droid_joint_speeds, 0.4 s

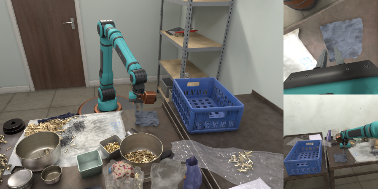R joints -16 8 106 0 67 25, 683 174 824, -1 0 -100, 16 99 0, 24. Camera 1737 -24 1511, -86 18 -47, 20 98 1

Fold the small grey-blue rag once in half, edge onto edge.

[0.02, 0.05, 0.12, 0.01, -0.19, 0.01, 0.78]
